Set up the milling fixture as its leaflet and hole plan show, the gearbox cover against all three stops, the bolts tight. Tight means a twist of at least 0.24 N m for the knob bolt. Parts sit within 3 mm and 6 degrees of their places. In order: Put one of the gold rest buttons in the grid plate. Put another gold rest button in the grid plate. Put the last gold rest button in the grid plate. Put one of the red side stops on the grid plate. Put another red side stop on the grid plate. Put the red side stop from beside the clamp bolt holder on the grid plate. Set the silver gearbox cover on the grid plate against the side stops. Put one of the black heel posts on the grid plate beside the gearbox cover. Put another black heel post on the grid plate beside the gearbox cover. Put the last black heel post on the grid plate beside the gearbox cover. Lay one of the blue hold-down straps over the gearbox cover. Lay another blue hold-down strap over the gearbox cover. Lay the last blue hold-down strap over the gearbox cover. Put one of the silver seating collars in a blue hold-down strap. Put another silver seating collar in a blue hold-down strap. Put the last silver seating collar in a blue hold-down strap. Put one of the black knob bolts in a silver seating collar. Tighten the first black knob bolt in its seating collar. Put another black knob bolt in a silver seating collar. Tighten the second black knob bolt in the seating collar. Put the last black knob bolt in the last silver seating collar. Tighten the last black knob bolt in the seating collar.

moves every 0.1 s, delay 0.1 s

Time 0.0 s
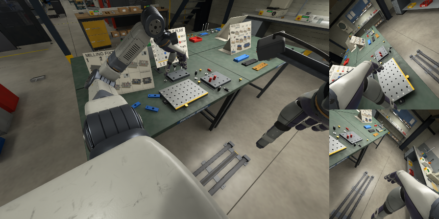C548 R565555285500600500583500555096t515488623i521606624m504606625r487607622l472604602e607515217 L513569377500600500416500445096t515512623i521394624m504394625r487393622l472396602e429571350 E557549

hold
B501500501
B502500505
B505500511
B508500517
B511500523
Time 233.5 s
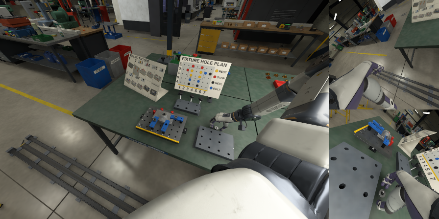C546 R586653356500600500415500552040t515519624i524574626m506574625r490540566l478539560e610530316 L356569254500600500548500412096t515512623i521394624m504394625r487393622l472396602e377571168 E472547

hold
hold
Rt500511500i500488500m500488500
hold
Rt500511500i499489500m500489500
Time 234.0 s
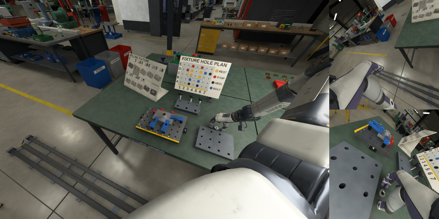C546 R586654356500600500415500553036t515521624i524572626m506572626r490540566l478539560e610530316 L356569254500600500548500412096t515512623i521394624m504394625r487393622l472396602e377571168 E472547

Rt500503500
Rt500499500m500499500
Rt501505498i500497498m500497498r500500499l500500499
R500500500t501511497i499495498m500495497r500500497l501500497
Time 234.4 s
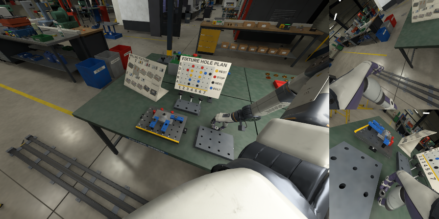C546 R586653356500600500415500553019t515528624i524562626m506562626r490540566l478539559e610530316 L356569254500600500548500412096t515512623i521394624m504394625r487393622l472396602e377571168 E472547

Rt501514496i499494498m500494497
Rr500500497
Ri499493498m500494498r500500497l501500498
Rl501500498
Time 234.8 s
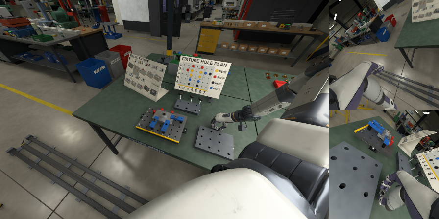C546 R586654356500600500415500553017t515530624i524562625m506562625r490540562l479539556e610530316 L356569254500600500548500412096t515512623i521394624m504394625r487393622l472396602e377571168 E472547

Rr500500497l500500498
R499493500r500500497l500500498
R498481500
R489470500500502500500r500501497l500501498e487470500
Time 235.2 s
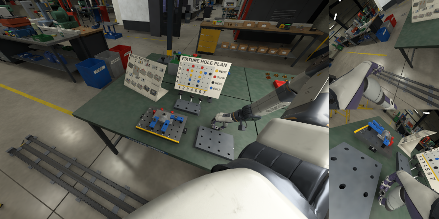C546 R586652356500600500415500553017t515530624i524561625m507562625r490540560l479539554e610530316 L356569254500600500548500412096t515512623i521394624m504394625r487393622l472396602e377571168 E472547

R476464500500505500500e487464496
R461469499500509500500e495472489
R450479500500512500500r500501499l500501499
R453490499500512500500
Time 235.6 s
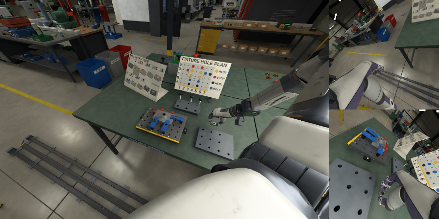C546 R574640356501600500421500561017t515530624i524561625m507562625r490541557l478541552e608518313 L356570254500600500548500412096t515512623i521394624m504394625r487393622l472396602e377572168 E472547

R465495499500508501500
R478497498500505501500r499501499l500501499
R482499498500504500500
R481498499500504500500
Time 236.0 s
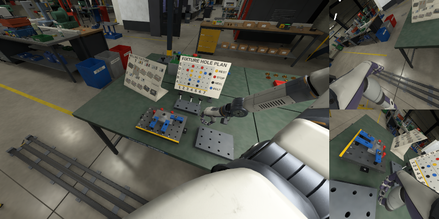C546 R563638355500600500427500568017t515530624i524561625m507562625r490542556l478542551e619528303 L356569254500600500548500412096t515512623i521394624m504394625r487393622l472396602e377572168 E472547

R480498500500504500500
R480497501500505500500
R468497500500507500500
R454496500500510500500
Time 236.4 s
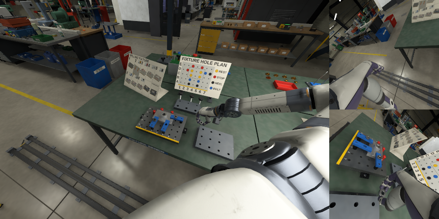C546 R556638355500600500431500572017t515530624i524561625m507562625r490542556l478542551e623536300 L356569254500600500548500412096t515512623i521394624m504394625r487393622l472396602e377572168 E472547

R444494499500513500500
R442493500500514500500
R441493500501515500500
R442494500501514500500
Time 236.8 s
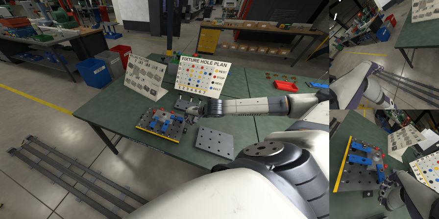C546 R535635354500600499443501582017t515530624i524561625m507562625r490542556l478542551e622552305 L356569254500600500548500412096t515512623i521394624m504394625r487393622l472396602e377571168 E472547

R442494498500514500500
R443494498500514500500
R446495498500513500500
R453497499500511499500
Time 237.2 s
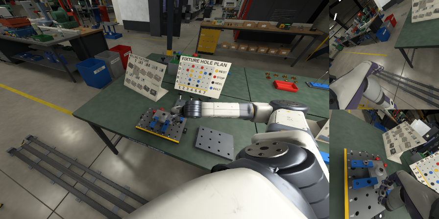C546 R510633353499600500462500592017t515530624i524561625m507562625r490542556l478542551e604580320 L356569254500600500548500412096t515512623i521394624m504394625r487393622l472396602e377571168 E472547

R468504499500507499500
R484510500500504499500
R496510500
hold
